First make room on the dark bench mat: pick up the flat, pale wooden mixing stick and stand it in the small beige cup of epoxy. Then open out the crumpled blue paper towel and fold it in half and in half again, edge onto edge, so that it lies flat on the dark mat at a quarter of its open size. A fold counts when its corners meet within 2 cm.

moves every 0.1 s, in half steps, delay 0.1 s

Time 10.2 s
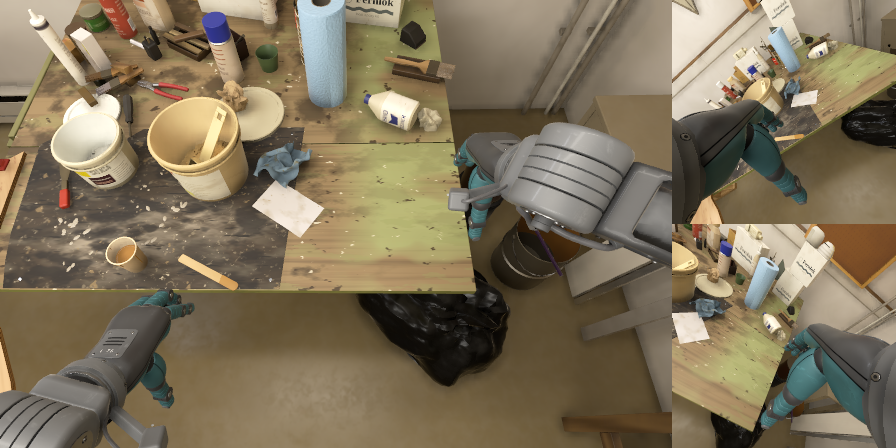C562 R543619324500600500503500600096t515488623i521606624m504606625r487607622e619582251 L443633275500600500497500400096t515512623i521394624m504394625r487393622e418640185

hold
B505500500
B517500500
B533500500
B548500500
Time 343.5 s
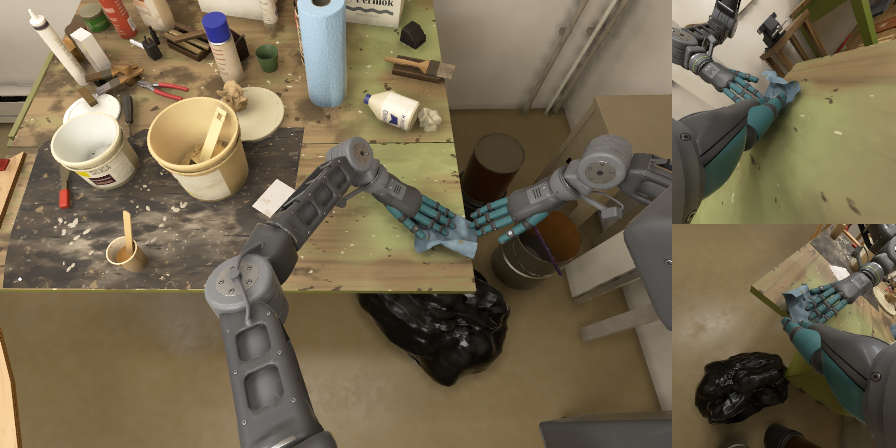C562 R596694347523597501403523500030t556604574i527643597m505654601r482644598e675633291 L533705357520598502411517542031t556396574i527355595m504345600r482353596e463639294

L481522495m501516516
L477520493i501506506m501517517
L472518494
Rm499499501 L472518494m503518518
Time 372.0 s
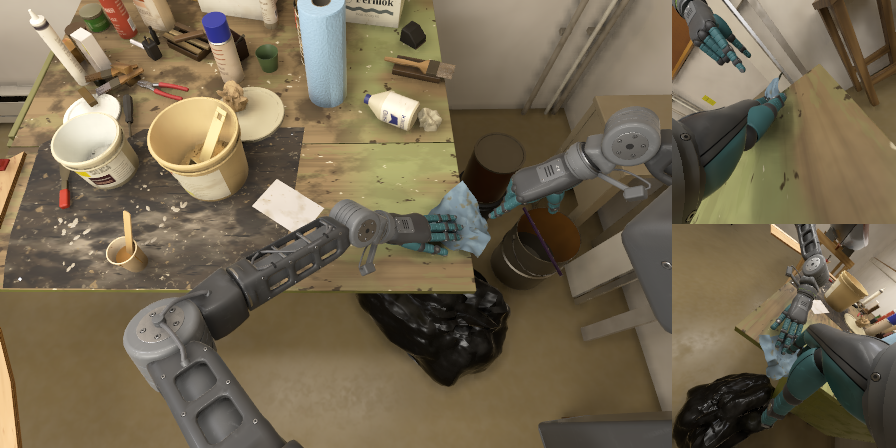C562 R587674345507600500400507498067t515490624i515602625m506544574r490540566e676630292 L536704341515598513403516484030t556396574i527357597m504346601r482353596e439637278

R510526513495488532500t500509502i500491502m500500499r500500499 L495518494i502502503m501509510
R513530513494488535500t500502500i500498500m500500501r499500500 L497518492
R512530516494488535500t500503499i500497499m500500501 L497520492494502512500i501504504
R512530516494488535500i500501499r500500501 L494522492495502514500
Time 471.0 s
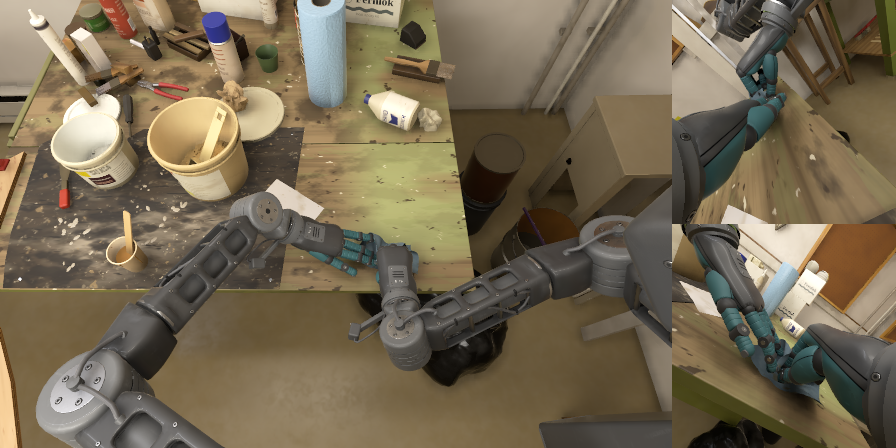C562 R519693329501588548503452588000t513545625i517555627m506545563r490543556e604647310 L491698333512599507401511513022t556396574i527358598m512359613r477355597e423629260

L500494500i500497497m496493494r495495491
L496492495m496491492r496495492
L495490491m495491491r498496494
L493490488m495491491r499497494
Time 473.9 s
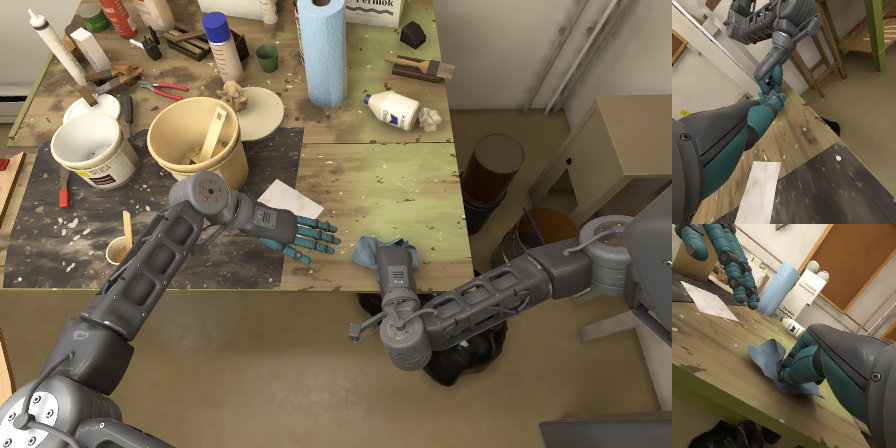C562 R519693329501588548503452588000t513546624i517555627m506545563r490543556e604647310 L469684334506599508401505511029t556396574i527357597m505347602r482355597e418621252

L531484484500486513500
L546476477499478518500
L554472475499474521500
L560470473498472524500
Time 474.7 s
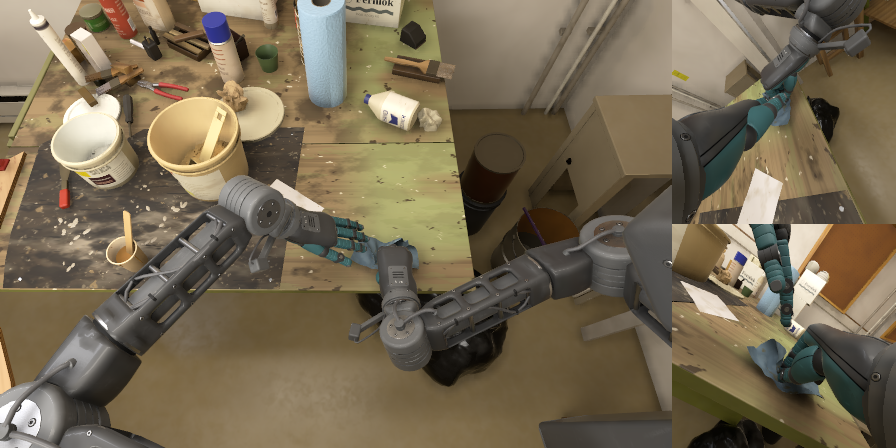C562 R519693329501588548503452588000t513546624i517555627m506545563r490543556e604647310 L484676327480598506403481484029t556396574i527357597m505347602r482355597e417617251

L516528495499498506500
L507530499
L500524503500504497500e502498506
L494520505501508494500e500498500
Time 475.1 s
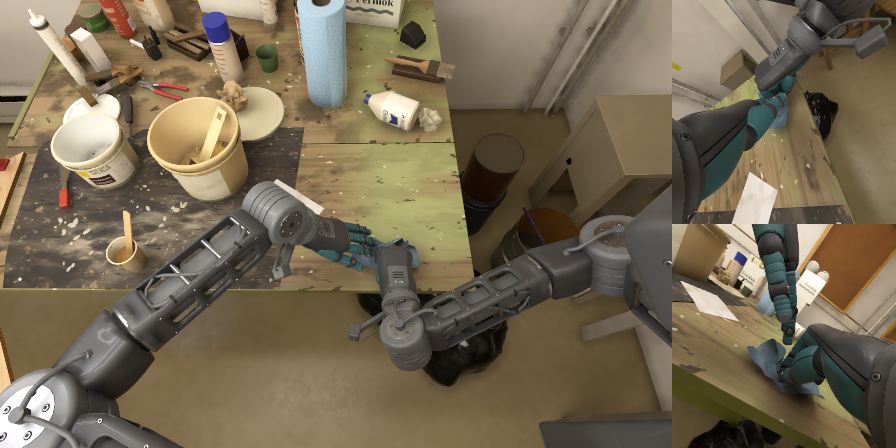C562 R519693329501588548503452588000t513546624i517555627m506545563r490543556e604647310 L487681326475597504405477481029t556396574i527357597m505347602r482355597e418618255

L492516506501508494500
L491518505501508494500
L493516508501508494500
L492514509502508493500
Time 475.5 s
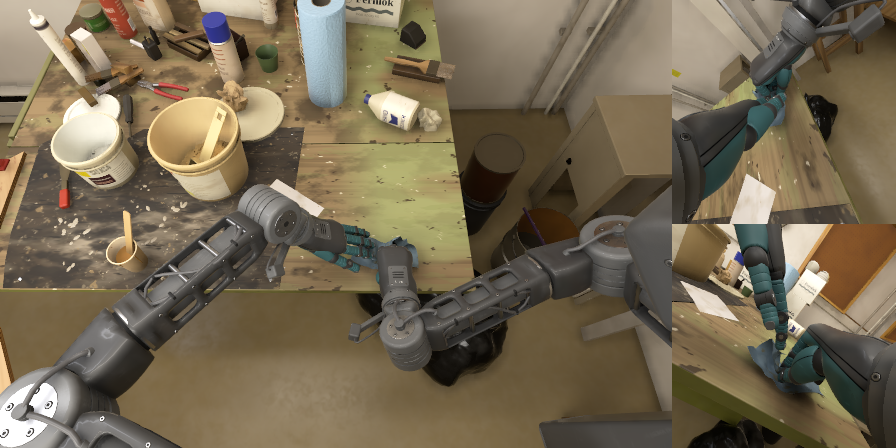C562 R519693329501588548503452588000t513546624i517555627m506545563r490543556e604647310 L486684327479598506403480486029t556396574i527357597m505347602r482355597e418619254

L493514508501508492500
L492516506499508493500
L492516509499508493500
L493514511501508494500
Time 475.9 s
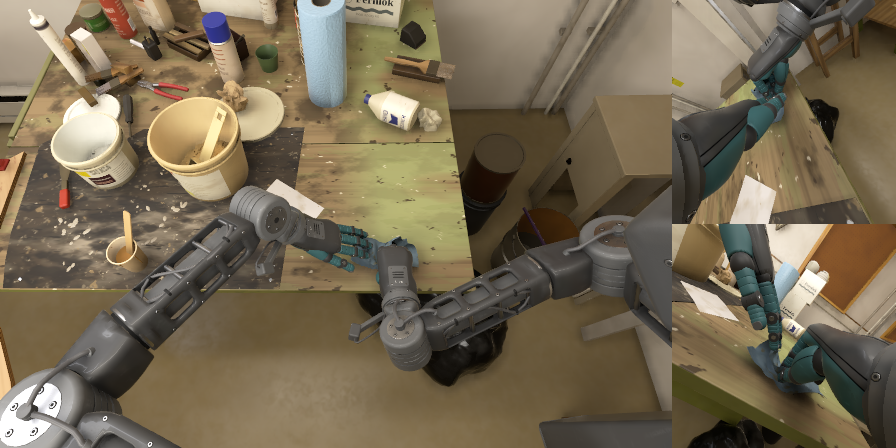C562 R519693329501588548503452588000t513546624i517555627m506545563r490543556e604647310 L484687329485599507401485491029t556396574i527357597m505347602r482355597e418620254

L492514509501508494500
L493516508499510493500
L492516509499510493500
L493514511501508492500
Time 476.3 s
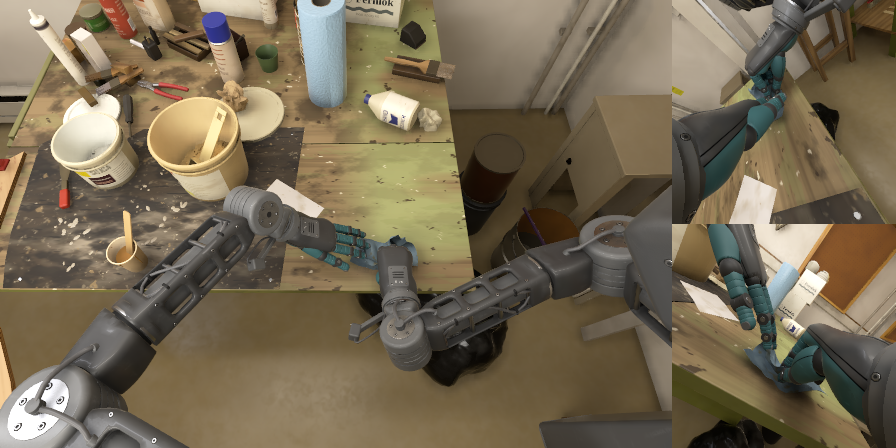C562 R519693329501588548503452588000t513546624i517555627m506545563r490543556e604647310 L483689332490599508401490497029t556396574i527357597m505347602r482355597e419622255

L493514511501508492500
L493516508499508493500
L495518506499508493500
L495518506499508493500
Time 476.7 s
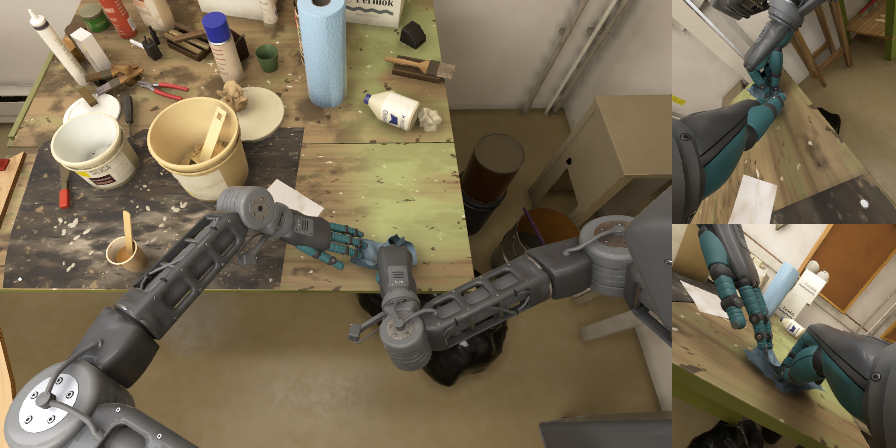C562 R519693329501588548503452588000t513546624i517555627m506545563r490543556e604647310 L482692334496600509400496503029t556396574i527357597m505347602r482355597e420624257

L495518506500508490500
L496518508500506490500
L496518508498506491500
L496518505499506493500
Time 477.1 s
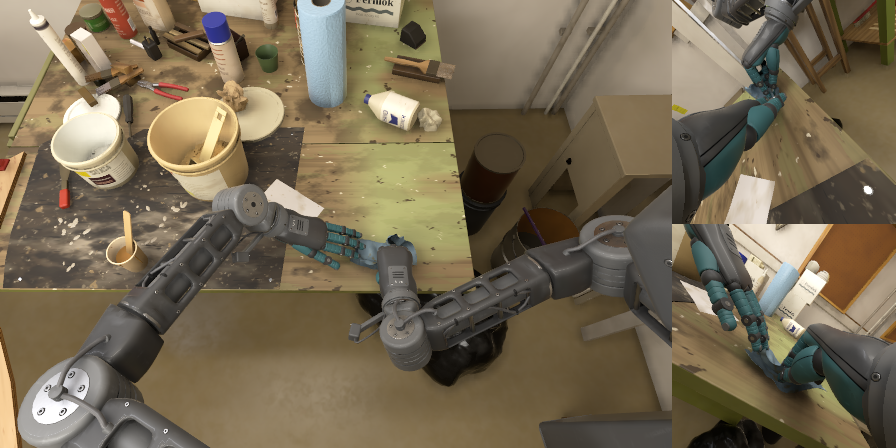C562 R519693329501588548503452588000t513546624i517555627m506545563r490543556e604647310 L481696336503600509400502508029t556396574i527357597m505347602r482355597e421626258

L496518505499506493500
L495520504499504493500
L495520504498504494500
L496520501499504496500m499500501
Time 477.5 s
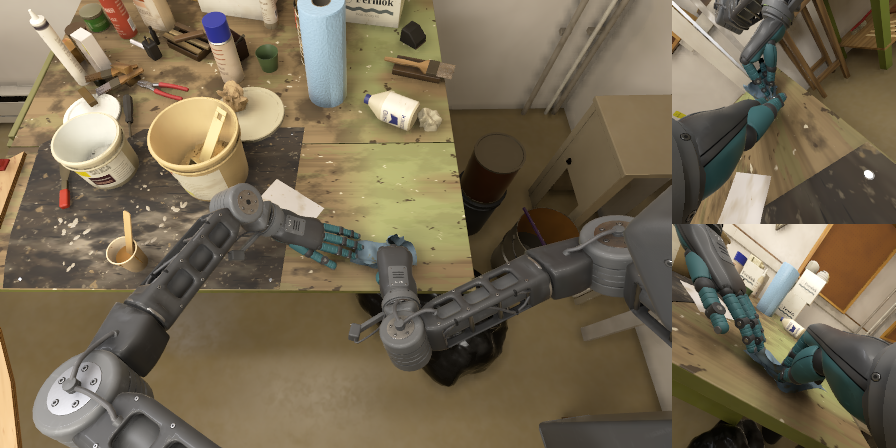C562 R519693329501588548503452588000t513546624i517555627m506545563r490543556e604647310 L480699338509599508401508512029t556396574i527357597m505346601r482355597e423629260

L497520500499502496500
L496518498
L496514498500500497500m500501500
L497510500
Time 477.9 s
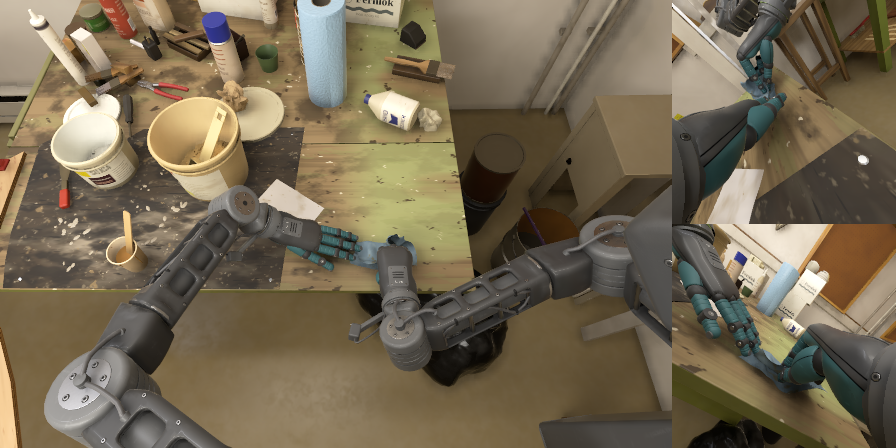C562 R519693329501588548503452588000t513546624i517555627m506545563r490543556e604647310 L480702338513599507402512514030t556396574i527356596m504344600r482355597e424631261

Lm500501501
hold
L499506496500500503500
Lm499502501
L498506497m500502501
L498510497m500502500
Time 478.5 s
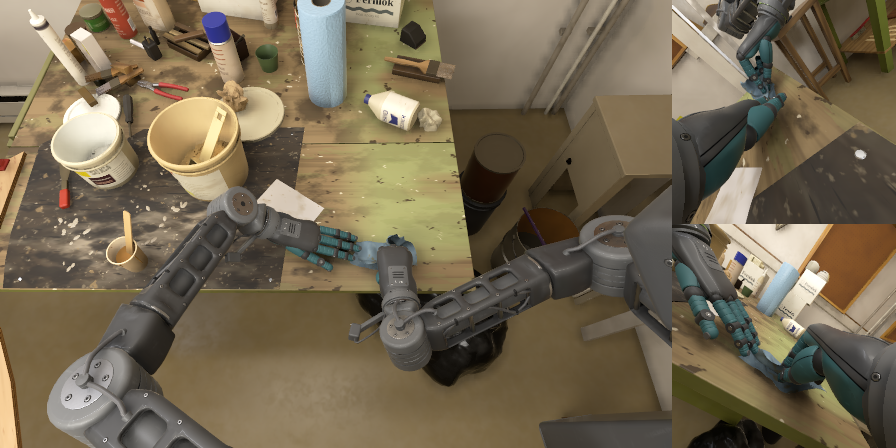C562 R519693329501588548503452588000t513546624i517555627m506545563r490543556e604647310 L479703338514599508402513515030t556396574i527356596m504345600r482355597e424632261

L498512497i499501502m500501499
L498514497m500501499
L498516497i500503504m500504503
R503512498 L499518498i500503503m500504503
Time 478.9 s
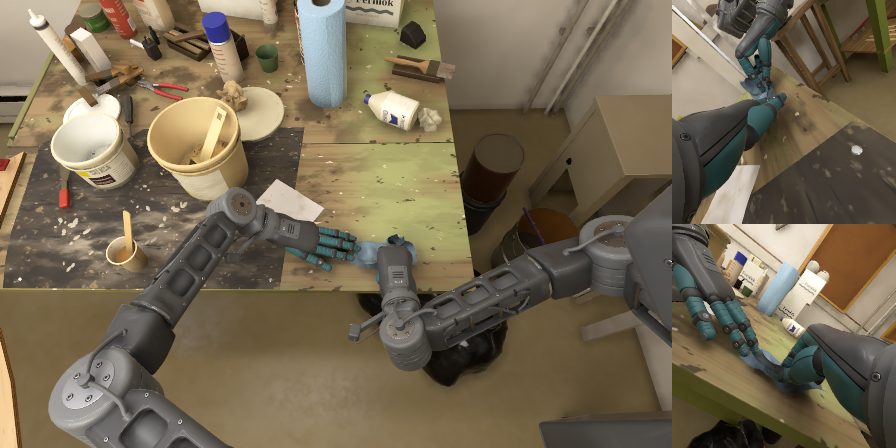C562 R519693329501588548503452588000t513546624i517555627m506545563r490543556e604647310 L479704338515599508402514515032t556396574i526353593m505343596r482355597e424632261

R505508496 L498518497m500507507
R504502495 L498518497i500505506m499509510r500501501
R504496495t504518493i504476490m500500501r500499501 Li500508509m499507510
R502492496497500500500t503508497i502486495m500498503r500498504 Li500509510m499507511
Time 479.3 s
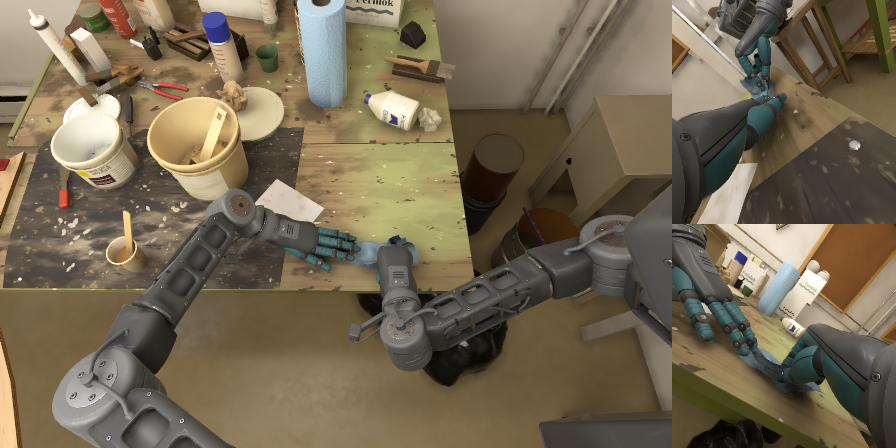C562 R519693329501588547502453588000t513545625i517555627m506545563r490543556e604647310 L479705339517598508402515515033t556396574i527352591m505343594r482354596e425633261

R503490498494500499500t503493499i500501498m500497507r500500506 Li500508509m499508512
R502492499493500501500t503489500i499505499m500499510r500498508 Li500510512m499511513
R502496499493500501500t503487499i498508498r500498507 Li500510512m500510512
R500498497493500501500t501489500i498509500m500500502 Li500511513m500509511r500501501
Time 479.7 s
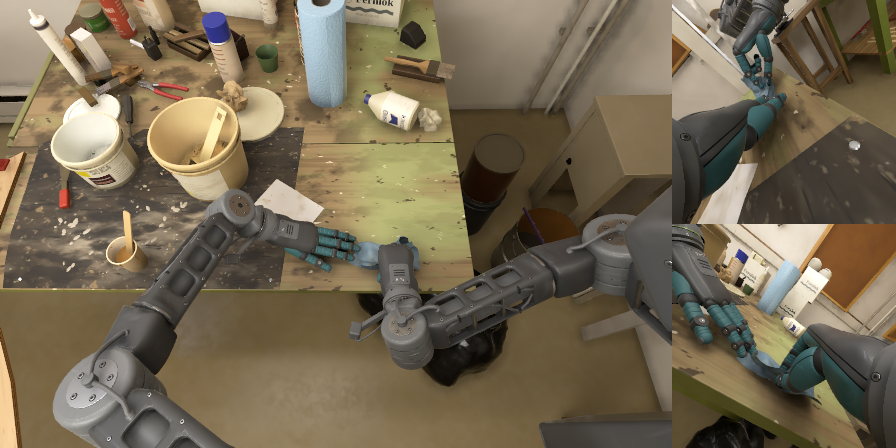C562 R519691329501590544503456590000t515537624i516557625m506543572r490541563e605647310 L479705338517598508402516515033t556396574i527353593m504343597r482355597e425633261

R502498496492500499500t500492500i498511499m500501502 Lm500510511
R502498496492500499500i499509500 Li501511512m500511512
R502498496493500501500t500495500i499510499 Li500512513m500511512
R502496493494500499500i499507500 Li500513513m500512513r500499499
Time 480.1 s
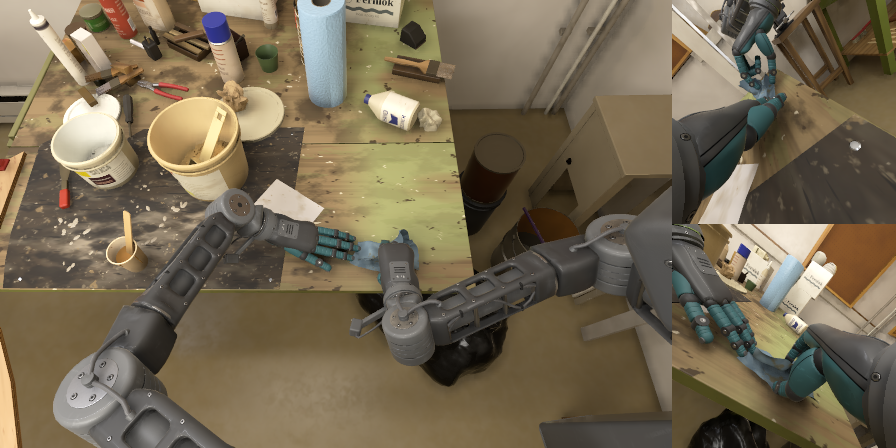C562 R519690328501592539502461592013t515528624i515569624m506544575r490540566e606647310 L479705339518598507403517515032t556396574i527354594m504344598r482356598e425633261

R503494488494500499500t500495500i500505500 Li500513513m500512513
R506492478494500499500i500499501 Lm500513514
R508492471494500499500t500496500i501500501 Li500513513m500513514
R508490468494500499500e501498502 Lm499514514
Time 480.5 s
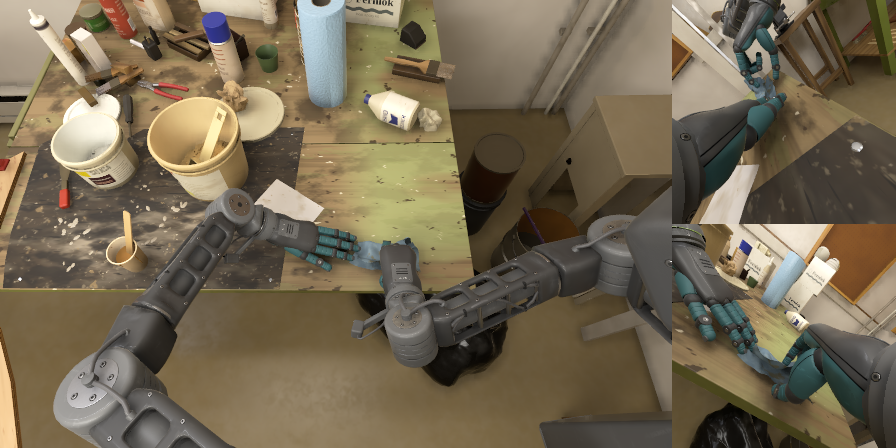C562 R520689325501593536502464593021t515523624i515574625m506544575r490540566e606647310 L479704339519598507403517515031t556396574i527355595m505345600r482355597e425633261

R516484475490494500500t500494500i500503500 Lm499513513
R526474482484486499500 Li500513512m499514513
R540466489478480497500t500493500i500505500 Li500513512m500513513
R542462492475476497500i500504500 Lm500514513
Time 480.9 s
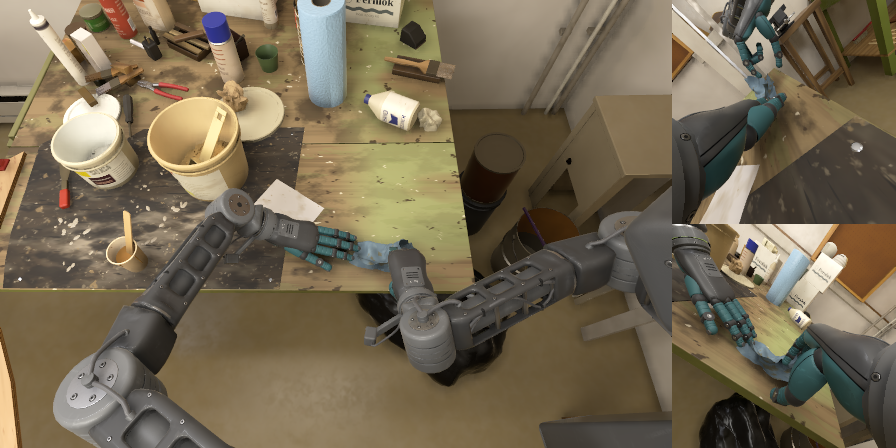C562 R525684320499597526495474596029t515517624i515577625m506544575r490540566e613645312 L480704338519598507403518515030t556396574i527356596m504346601r482355597e425633261

R543460497474474495500t500495500i500505500 Li500513512
R546462500474472495500 L492522496m500514513
R546468507476470496500e582468504
R545478518481468495500e582464502
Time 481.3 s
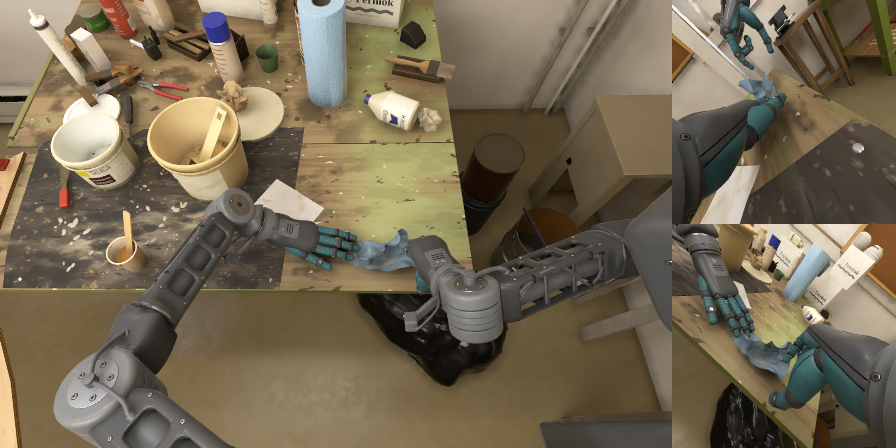C562 R534677319499600508475492597036t515512624i515582625m506544575r490540566e629640313 L480704339519598507403518515029t556396574i527357597m504346601r482355597e425633261

R545484528484468492500 Lm500514513e499492506
R546486533483468491500
R545486536484468492500 Lm500514514
R545488536484466492500 Li499512512
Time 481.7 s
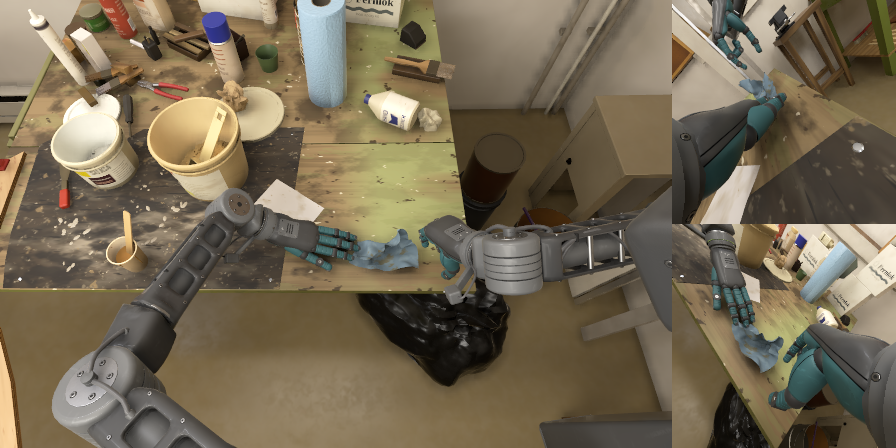C562 R542674324503600498457503590036t515512624i515582625m506544575r490540566e641635313 L480704339519598507403518515029t556396574i527357597m504346601r482355597e425632262

R540488532485468494500
R535488529486474495500
R525492519492482496500
R513498507496492498500
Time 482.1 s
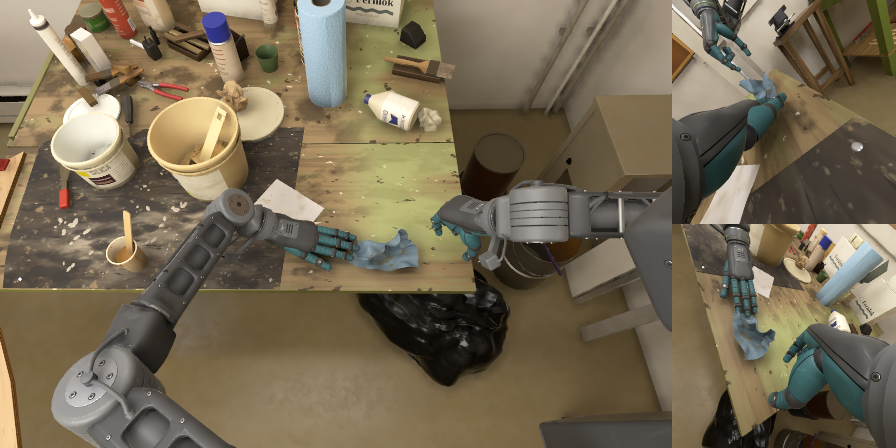C562 R550672330508599489440513579036t515512624i515582625m506544575r490540566e652630310 L479704339519598507403518515029t556396574i527356597m504346601r482355597e425632262

R503500500
hold
Li499513512m500515514
hold
L498514497
R498500501 L502506496m500515514
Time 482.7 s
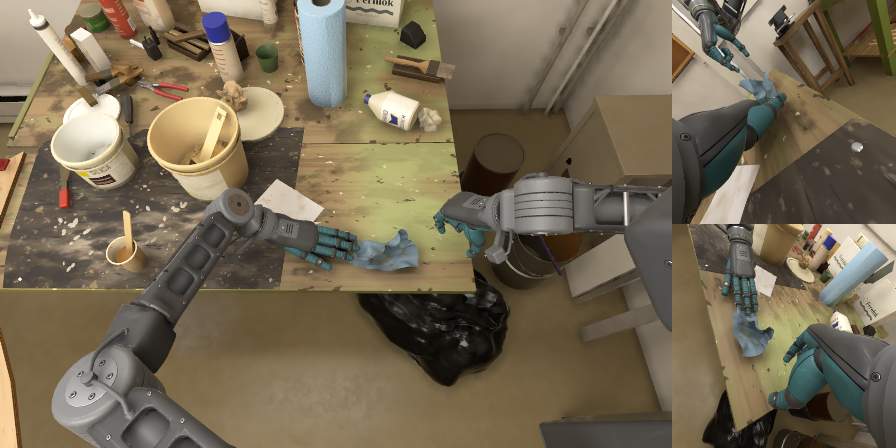C562 R551672330509599489439514578036t515512624i515582625m506544575r490540566e653629309 L479704339519598507403518515029t556396574i527357597m504346602r482355597e425632262

R497500502 L506496495
R496498505499502498500 L509486495i499510509
R496498505 L508478497i499507506
R496498505 L503470498500498513500i499502502m500507505
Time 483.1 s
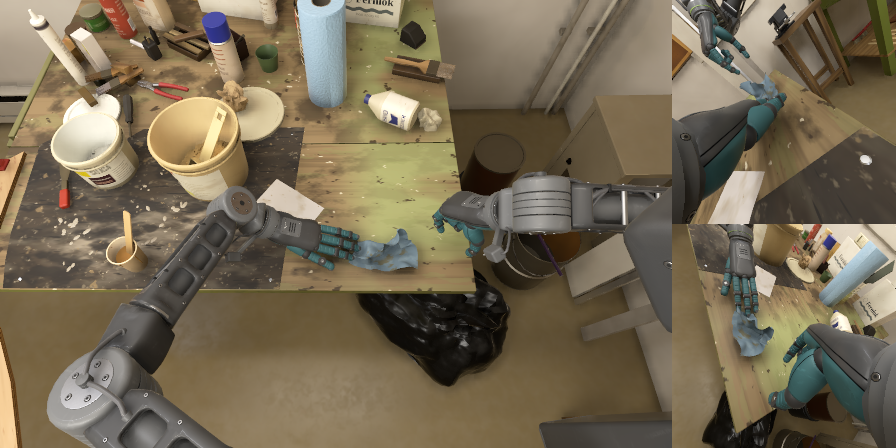C562 R551672331509599488439515578036t515512624i515582625m506544575r490540566e652629310 L481701338517598507402516515022t556396574i526364604m504353609r482355597e424631261

R498498504500502500500 L499462498i500497497m500502502
R498498504 L500458500502500509500i501492493m500496497
R498498507 L510456497501498507500i501491492m500492493
R498498507 L521458494499494506500i501493493m500491492
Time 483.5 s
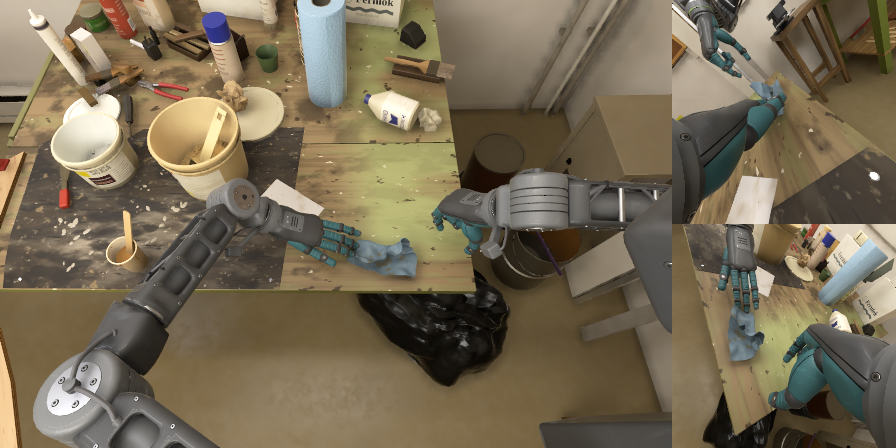C562 R550671332509599488440515579036t515512624i515582625m506544575r490540566e651629310 L481694338511599508402510514020t556396574i526364604m504358613r482355597e423628260

R496498505500502500500 L531458491499490506500m500491491
R497500502 L537464492501490504500e494482495
R496500505499502498500 L541476494i500501500e498484504
R498500507 L539492495501496502500i500501500
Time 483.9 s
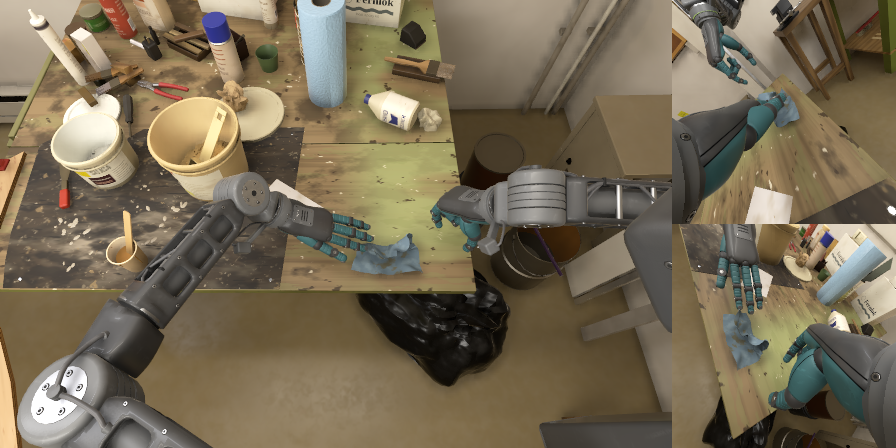C562 R550671333509599488441515579036t515512624i515582625m506544575r490540566e651629311 L486686336507599508401506509028t556396574i527359600m504347603r482355597e421625259

R498498507 L535508496500498500500i500497496
R498498504500502500500 L526520495
R498498504 L517530492500500497500
R496498505500502500500 L508532491499500496500
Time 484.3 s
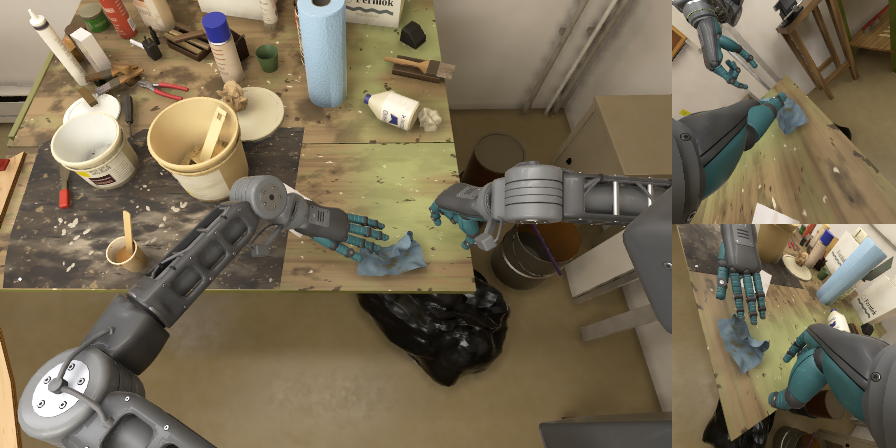C562 R549670334510599487441516580036t515512624i515582625m506544575r490540566e650629311 L493687335506599509400505507027t556396574i526360602m504346602r482355597e422624261

R496500505 L503532490499500496500
R496500505498502501500 L501530492499500496500
R499498506 L499530493499500496500
R499498506499502498500 L499526496
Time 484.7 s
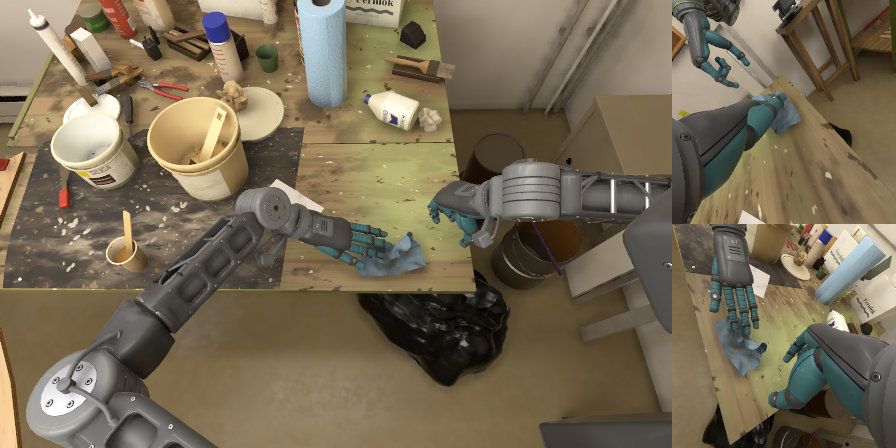C562 R549670335509599487442516580036t515512624i515582625m506544575r490540566e649629312 L494693333509599508401508507028t556396574i526360601m504346602r482355597e422627260

R496498505 L499524496500502497500
R496498505500502500500 L500524497502502496500
R496498505500502500500 L498526497
R498498504 L496524498500500497500
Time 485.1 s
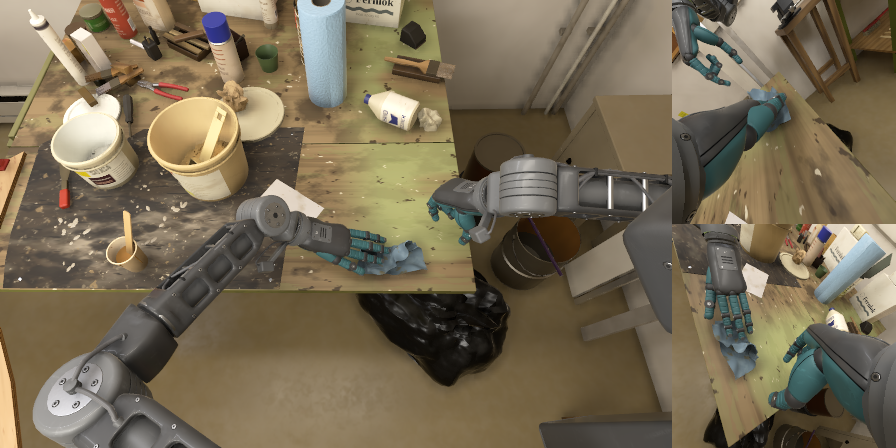C562 R548669336510599486443517581036t515512624i515582625m506544575r490540566e648628312 L494698332511599508401510508028t556396574i526360601m504346602r482355597e422629260

R496498505 L492524499
R498498507500502500500 L489526499i501497496
R498498507 L490526500i500501500
R498498504 L489528499i501500499
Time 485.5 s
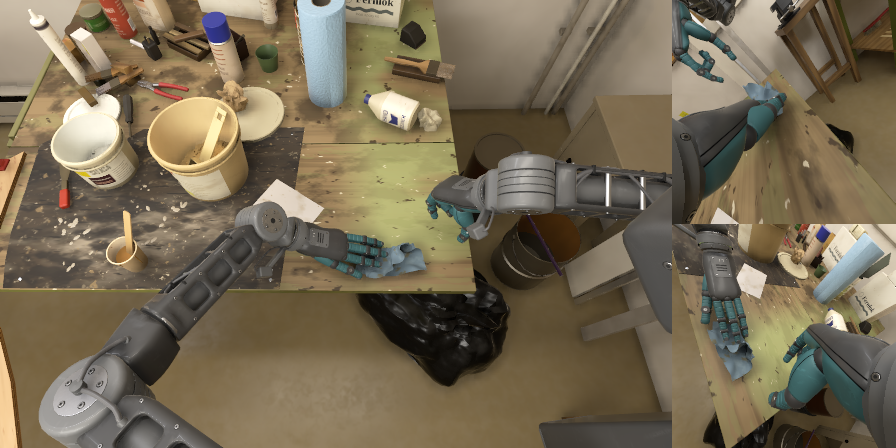C562 R548669338510599486445517581036t515512624i515582625m506544575r490540566e647628313 L493703332513599509401513508030t556396574i526357597m504345600r482355597e423632259

R498498504499502498500 L490526497i501500499m501503503
R498500504 Li501501500m501504505
R495500504 L495516496i501503502m501506507
R497500502 Li501504502m501508509
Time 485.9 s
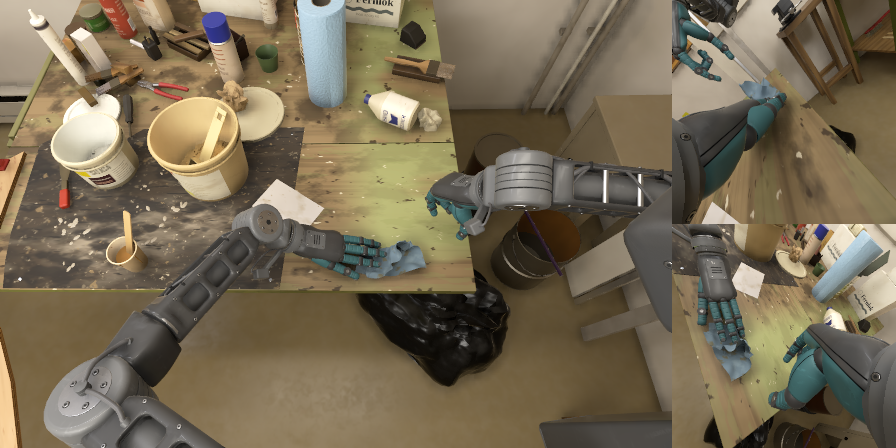C562 R547669339510598485446518582036t515512624i515582625m506544575r490540566e646628313 L492705333516598508401515508033t556396574i526353593m504342596r482355597e423633259

Lm501509510
Lm502510511
L495514496499500508500i501503503m501511513r500501501
Li501506507m501512514
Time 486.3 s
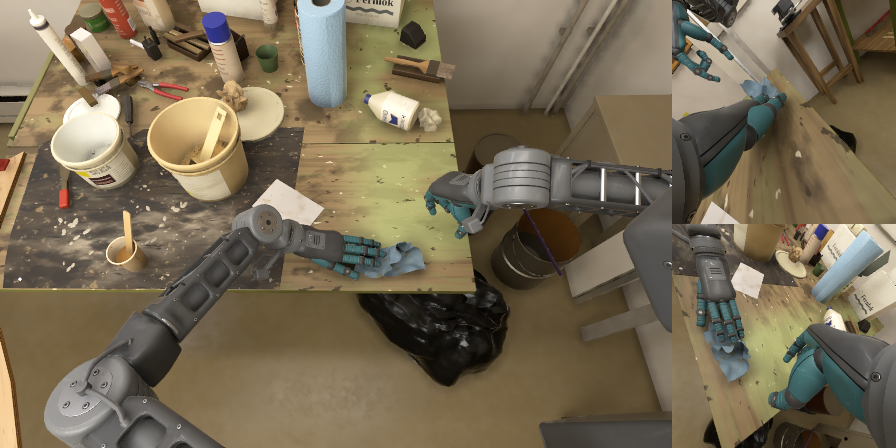C562 R547669339510598485446518582036t515512624i515582625m506544575r490540566e646628313 L492705333516598509401515508033t556396574i527354591m504342596r482355597e423633259

Lm501513515
R495500496501496502500t500502500i500498500 Li501507508m501514516
R484500492504488505500 L494518495i501507508m501515516
R473500488506480508500t500504500i500497500m500500499e500500500 L491522495i501507509m501516517
R465502484509472511500t501511499i501490499m500500498r500500498e497502500 L489526496i500507510m501517517
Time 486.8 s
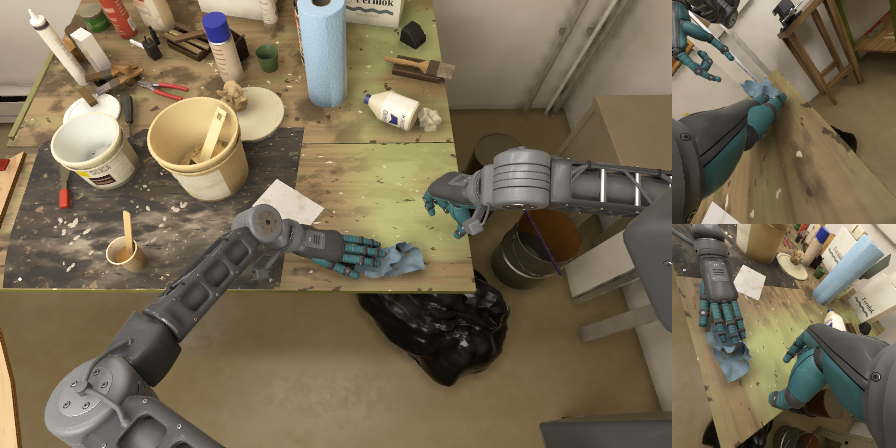C562 R546669339509599487443516580034t515513624i515580625m506544575r490540566e645628313 L492705333517598509402516508032t556396574i527355592m505343597r482355597e423633259

R461502482510468513500t500503500i500497500m500500499r500500499 L488528494i500507509m501518518
R458502482510466513500t501510499i501490499m500500498r500500498 L488532494i500508510m501519519
R458500482510466513500t500500501i500499500m500500501r500500501 L488534494i500509511
R458502482508466514500t500506499i500493499m500500499r500500499 L485536494i500510512
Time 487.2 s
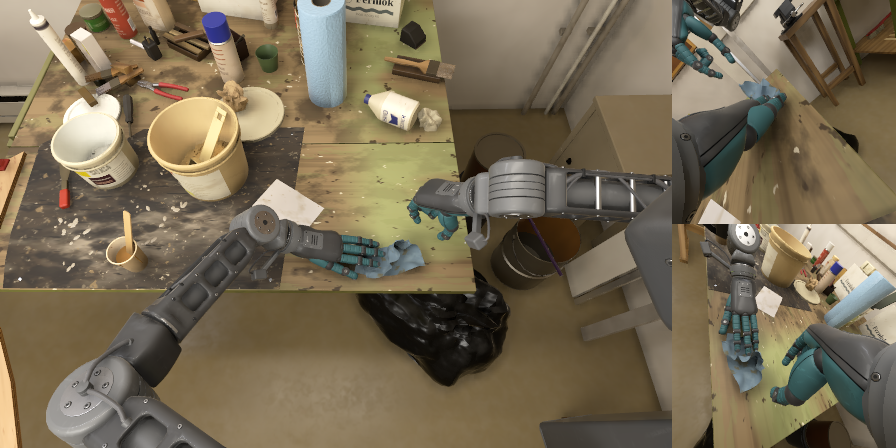C562 R538669336504600495426507567023t515520624i515574625m506544573r490540565e645629313 L492705333519598508402518508033t556396574i527353592m504342596r482355597e423633258

R458502482508466514500t499499501i499500501m500500501r500500501 L485536494i500512514
R458502482510466513500t499498500i499502501m500500501r500500501 Li499513515m502521521
R464508483509472511500 Li500512514
R475518487505480506500t500498500i500502500 L487532493i499513515m502522522r500502503
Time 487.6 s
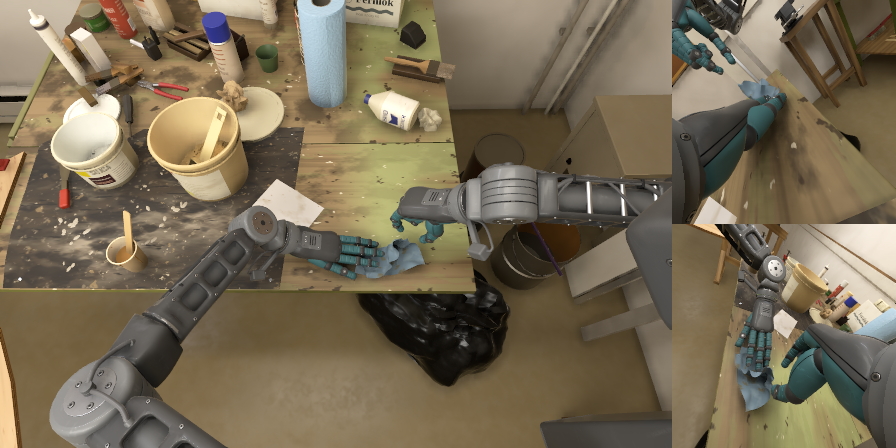C562 R530669333496600501412496548020t515522624i515571625m506544573r490540565e643632313 L491706333521597509402520508034t556396574i528351590m504341595r482354596e424634258

R487528493502488503500 Li499514516m502523522
R491534495 Li499515517m502524523
R494538495500498503500 Li499516517
R496540495498498501500 Li499517518m502526524
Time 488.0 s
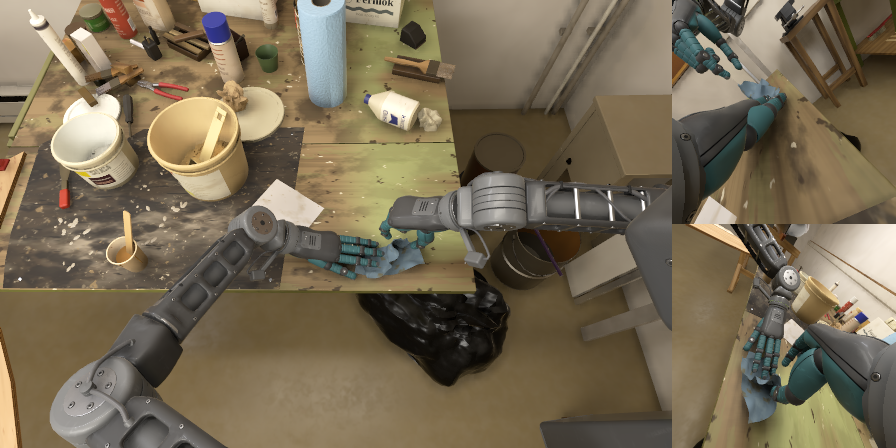C562 R526674332493600503408492539023t515521624i515573625m506544574r490540566e642635312 L491706333521597509402520508034t556396574i528352591m504342595r482354596e424634258

R498536497500498500500t500505500i500495500e500508497 Li499518519m502527524r501502503
R496532495500498500500 Li499518519m502528525
R496522495500498500500 Li498519519r500503503
R498512497t500504500i500495500 Li498520519m502528525r500505504
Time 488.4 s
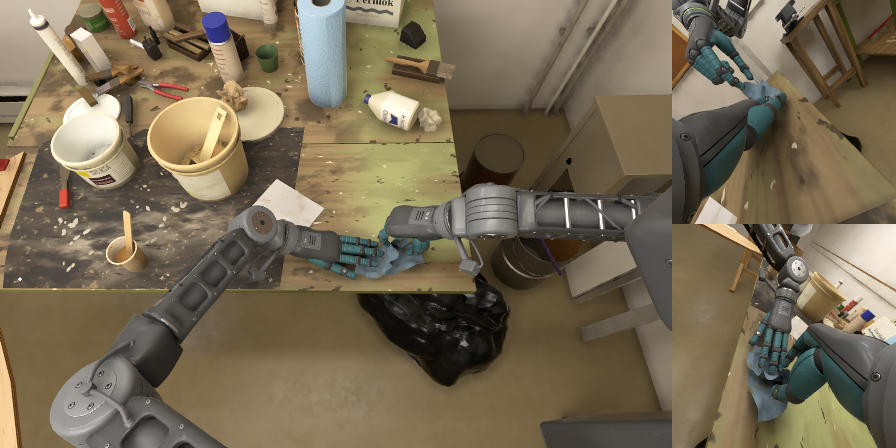C562 R525681332492600503408492537018t515524624i515570625m506544574r490540566e641637312 L492706333522597509403521508033t556396574i528353592m504343597r483355598e424634258

Li498520519m502529525r500504503
Rt500503500i500495500 Li498523520m502530525r500501500
Rt500503500i500495500 Li498523520m502531525r500501500
Rt500504500i500495500 Li497524520r500501501
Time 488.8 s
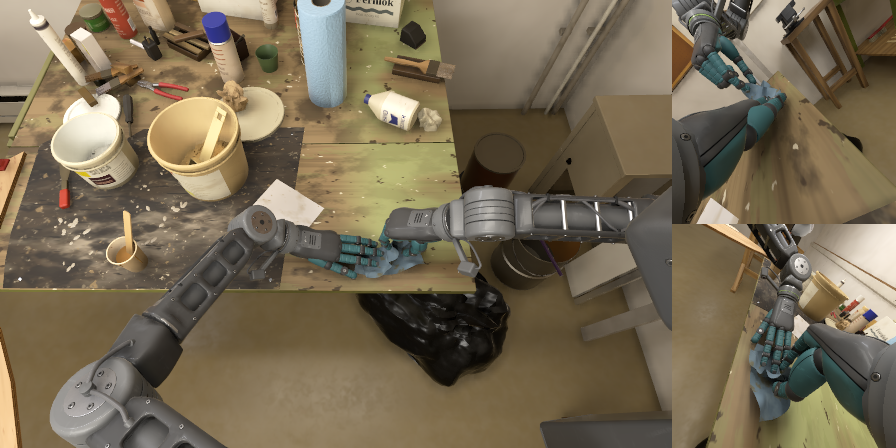C562 R525683332492600503407492537012t515528624i515565625m506544574r490540566e641638311 L492706333522597509403522509031t556396574i528354594m504344599r483357599e424634258

Rt500504500i501495500 Lr500499500
Rt500504500i501495500 Li497524520r500497498
Rt500504500i501495500 Lm503530524
Rt500504500i500495500
